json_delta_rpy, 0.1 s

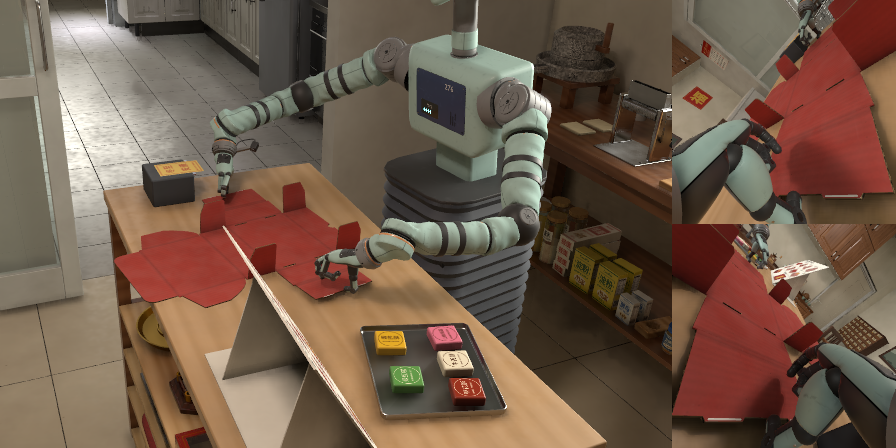R 586 -253 14, 13 19 -97, 55 80 23, 31, tips 9 8 92, 13 68 91, 5 36 62. L 582 248 15, 14 -19 -97, -56 80 -23, 31, tips 8 -8 92, 13 -67 92, 5 -36 62. Base. Camera 1390 1385 877, -51 -73 -46, -83 56 5

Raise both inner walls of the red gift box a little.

{"right": {"position": {"x": -0.5, "y": 3.2, "z": 8.9}, "rotation": {"roll": 0.9, "pitch": -0.7, "yaw": -0.2}, "grip": 0.19, "thumb": {"thumb_x": 1.0, "thumb_y": 1.0, "thumb_z": -0.3}}, "left": {"position": {"x": -0.1, "y": -2.8, "z": 8.5}, "rotation": {"roll": -0.9, "pitch": -0.6, "yaw": -0.1}, "grip": 0.18, "thumb": {"thumb_x": 1.8, "thumb_y": -1.4, "thumb_z": -1.1}}}
